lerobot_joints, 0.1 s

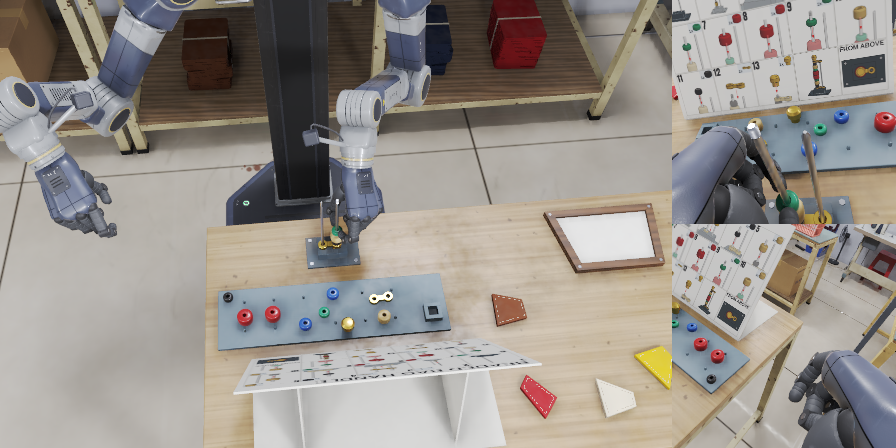R joints 60 45 -29 96 64 -104 -8, 461 -330 203, -9 33 -94, 96 26 0, 27, tips 16 18 107, 16 76 107, 6 44 74, -10 40 66, -21 39 59. L joints 39 6 -67 116 -9 -78 57, 445 54 76, 13 -37 -92, -94 -34 1, 7, tips 18 -30 107, 18 -61 109, 7 -45 65, -10 -42 58, -22 -41 52. Torso joints 561. Base. Camera 1102 -10 1101, -55 5 -83, 9 100 0
{"right_j1.pos": 59.9, "right_j2.pos": 44.6, "right_j3.pos": -29.5, "right_j4.pos": 95.8, "right_j5.pos": 63.6, "right_j6.pos": -104.5, "right_j7.pos": -8.5, "right_grip.pos": 29, "right_thumb_x.pos": 16.3, "right_thumb_y.pos": 17.5, "right_thumb_z.pos": 106.6, "right_index_x.pos": 16.2, "right_index_y.pos": 76.3, "right_index_z.pos": 107.2, "right_middle_x.pos": 6.4, "right_middle_y.pos": 43.6, "right_middle_z.pos": 74.5, "right_ring_x.pos": -9.6, "right_ring_y.pos": 39.9, "right_ring_z.pos": 66.1, "right_little_x.pos": -21.4, "right_little_y.pos": 38.7, "right_little_z.pos": 59.2, "left_j1.pos": 38.7, "left_j2.pos": 6.2, "left_j3.pos": -66.9, "left_j4.pos": 115.9, "left_j5.pos": -9.4, "left_j6.pos": -78.5, "left_j7.pos": 56.7, "left_grip.pos": 8, "left_thumb_x.pos": 18.0, "left_thumb_y.pos": -30.3, "left_thumb_z.pos": 107.2, "left_index_x.pos": 18.3, "left_index_y.pos": -60.8, "left_index_z.pos": 108.6, "left_middle_x.pos": 6.7, "left_middle_y.pos": -44.6, "left_middle_z.pos": 64.7, "left_ring_x.pos": -9.8, "left_ring_y.pos": -41.5, "left_ring_z.pos": 57.8, "left_little_x.pos": -21.9, "left_little_y.pos": -41.2, "left_little_z.pos": 52.0, "t1.pos": 561.3, "forward.pos": 0.0, "left.pos": 0.0, "turn_left.pos": 0.0}

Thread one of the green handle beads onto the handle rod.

{"right_j1.pos": 59.9, "right_j2.pos": 44.6, "right_j3.pos": -29.5, "right_j4.pos": 95.8, "right_j5.pos": 63.6, "right_j6.pos": -104.4, "right_j7.pos": -8.5, "right_grip.pos": 29, "right_thumb_x.pos": 16.4, "right_thumb_y.pos": 17.6, "right_thumb_z.pos": 106.6, "right_index_x.pos": 15.6, "right_index_y.pos": 76.4, "right_index_z.pos": 107.1, "right_middle_x.pos": 6.5, "right_middle_y.pos": 43.3, "right_middle_z.pos": 73.7, "right_ring_x.pos": -9.7, "right_ring_y.pos": 39.9, "right_ring_z.pos": 65.6, "right_little_x.pos": -20.7, "right_little_y.pos": 38.8, "right_little_z.pos": 58.3, "left_j1.pos": 39.3, "left_j2.pos": 5.0, "left_j3.pos": -66.8, "left_j4.pos": 115.7, "left_j5.pos": -10.1, "left_j6.pos": -77.5, "left_j7.pos": 56.0, "left_grip.pos": 8, "left_thumb_x.pos": 18.1, "left_thumb_y.pos": -29.3, "left_thumb_z.pos": 107.2, "left_index_x.pos": 18.3, "left_index_y.pos": -61.8, "left_index_z.pos": 108.6, "left_middle_x.pos": 6.7, "left_middle_y.pos": -44.7, "left_middle_z.pos": 64.7, "left_ring_x.pos": -9.9, "left_ring_y.pos": -41.7, "left_ring_z.pos": 57.8, "left_little_x.pos": -21.4, "left_little_y.pos": -40.8, "left_little_z.pos": 52.2, "t1.pos": 561.3, "forward.pos": 0.0, "left.pos": 0.0, "turn_left.pos": 0.0}
